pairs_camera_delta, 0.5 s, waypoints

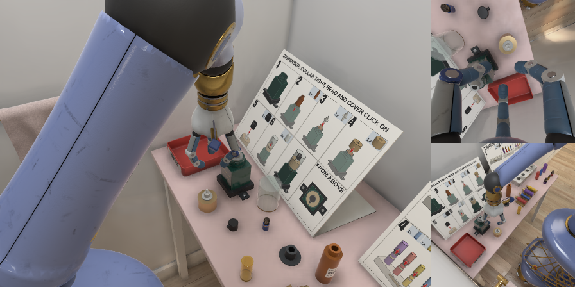R -8 32 725, -1 76 65, -89 -30 33, 42, tips 0 -29 147, 25 14 147, -25 14 147. Base. Camera 641, -1 -77 -64

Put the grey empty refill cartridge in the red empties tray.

position x=+57 y=-28 z=+50 rotation rx=-0.8 ry=+0.6 rz=-0.7 grip=+1 thumb thumb_x=+0 thumb_y=+0 thumb_z=+0 index index_x=-1 index_y=+1 index_z=+0 middle middle_x=+0 middle_y=+0 middle_z=+0 | base forward=+0 left=+0 turn_left=+0.0
